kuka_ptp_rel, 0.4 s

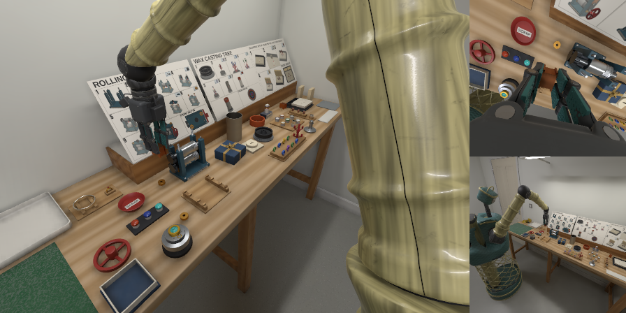R joints 148 7 25 97 -23 -57 0, 745 -73 211, 0 0 -100, 51 -86 0, 26. Torso joints 553. Base. Head -26 35. Camera 129 -39 568, 73 -35 -58, -44 -90 0

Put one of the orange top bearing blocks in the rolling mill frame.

PTP_REL {A1 -0.06, A2 -0.12, A3 0.07, A4 -0.12, A5 0.06, A6 -0.04, A7 0.05}
GRIP(15.0)
SET_base({forward 0.0, left 0.0, turn_left -4.90})
